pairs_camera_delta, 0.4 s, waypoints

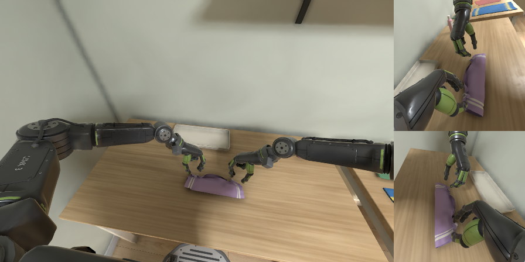R 169 187 604, -15 89 43, -74 -39 54, 31, tips 15 24 125, 24 70 125, 6 70 125, -10 41 65, -21 39 60. L -11 164 627, 5 91 41, -91 21 -36, 31, tips 15 -24 125, 23 -70 125, 6 -70 125, -10 -40 66, -22 -39 60. Base. Camera 1431, 0 -69 -72

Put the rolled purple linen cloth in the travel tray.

R: position x=+7 y=+10 z=-20 rotation rx=+7.4 ry=+22.3 rz=+10.9 grip=+1 thumb thumb_x=+0 thumb_y=+0 thumb_z=+0 index index_x=+0 index_y=+0 index_z=+0 middle middle_x=+1 middle_y=+0 middle_z=+0 ring ring_x=+0 ring_y=+0 ring_z=+0 little little_x=+0 little_y=+0 little_z=+0 | L: position x=-14 y=+8 z=-17 rotation rx=+9.2 ry=-19.6 rz=-12.1 grip=-1 thumb thumb_x=+0 thumb_y=+1 thumb_z=+0 index index_x=+0 index_y=+0 index_z=+0 middle middle_x=+0 middle_y=+1 middle_z=+0 ring ring_x=+0 ring_y=+0 ring_z=+0 little little_x=+0 little_y=+0 little_z=+0 | base forward=+0 left=+0 turn_left=+0.0
